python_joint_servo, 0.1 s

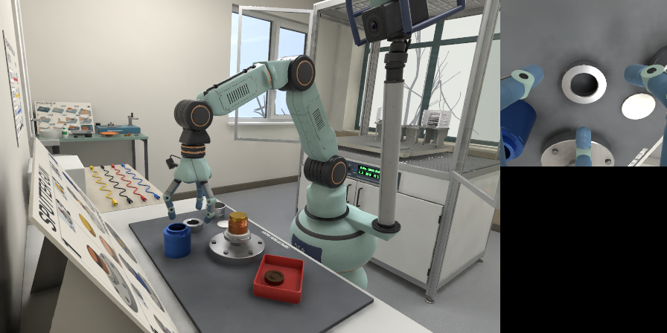R joints 0 16 90 0 63 -166, 490 1 57, 0 0 -100, -97 23 0, 88, tips 0 -52 147, 45 26 147, -45 26 147. Torso joints 149. Base. Camera 811 653 351, -59 -77 -23, -80 60 5
arm.servo_j([-0.005, 0.273, 1.572, -0.006, 1.101, -2.897])
arm.gripper.move(0.088)
arm.move_thumb(0.000, -0.052, 0.147)
arm.move_index(0.045, 0.026, 0.147)
arm.move_middle(-0.045, 0.026, 0.147)
torso.move(0.149)
base.move(0.000, 0.000, 0.000)

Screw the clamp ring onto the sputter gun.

arm.servo_j([-0.005, 0.291, 1.600, -0.006, 1.055, -2.897])
arm.gripper.move(0.066)
arm.move_thumb(0.000, -0.041, 0.147)
arm.move_index(0.036, 0.021, 0.147)
arm.move_middle(-0.035, 0.020, 0.147)
